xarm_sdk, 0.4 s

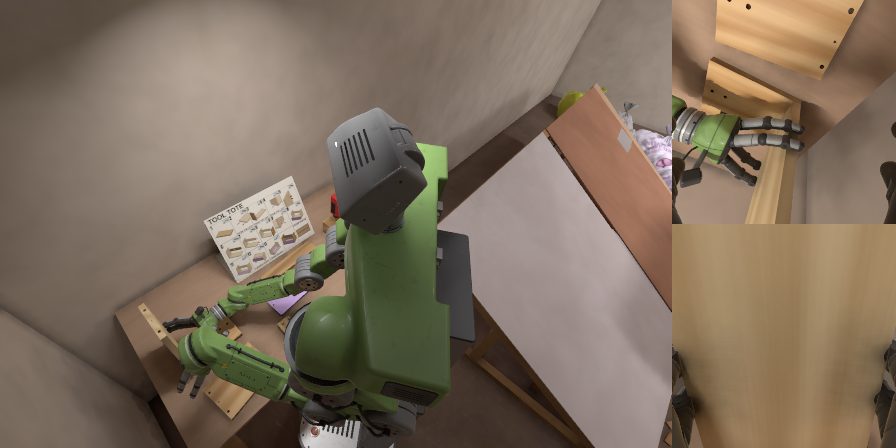R 612 114 118, 52 85 -3, 85 -52 0, 126, tips 18 -76 144, 18 76 144, -18 76 145, -18 -76 145. L 449 153 219, 32 -15 -93, 10 99 -12, 126, tips 18 87 139, 18 -87 138, -18 -87 138, -18 87 139. Base. Camera 42 391 1158, 13 -66 -74, -97 -23 3
right.set_servo_cartesian([612.4, 114.2, 118.0, 175.6, -88.4, 63.0])
right.set_gripper_position(850)
right.move_thumb(17.5, -75.9, 144.3)
right.move_index(18.4, 76.1, 144.2)
right.move_middle(-18.4, 76.2, 144.6)
right.move_ring(-18.4, -76.0, 144.6)
left.set_servo_cartesian([449.1, 152.8, 219.0, -172.4, 19.4, 176.9])
left.set_gripper_position(850)
left.move_thumb(18.2, 86.9, 138.7)
left.move_index(18.4, -86.9, 138.5)
left.move_middle(-18.4, -86.8, 138.4)
left.move_ring(-18.4, 86.8, 138.8)
base.move(0.0, 0.0, 0.0)

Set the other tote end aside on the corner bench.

right.set_servo_cartesian([612.5, 114.2, 118.3, 172.5, -88.3, 66.0])
right.set_gripper_position(816)
right.move_thumb(17.4, -54.9, 150.2)
right.move_index(19.4, 41.1, 152.2)
right.move_middle(-17.4, 37.2, 152.6)
right.move_ring(-17.4, -36.0, 152.6)
left.set_servo_cartesian([414.3, 156.9, 161.1, -169.9, 9.4, 205.1])
left.move_thumb(18.2, 86.8, 138.8)
left.move_index(18.4, -87.0, 139.0)
left.move_middle(-18.4, -87.4, 139.1)
left.move_ring(-18.4, 87.1, 138.6)
base.move(0.1, 0.0, 0.0)
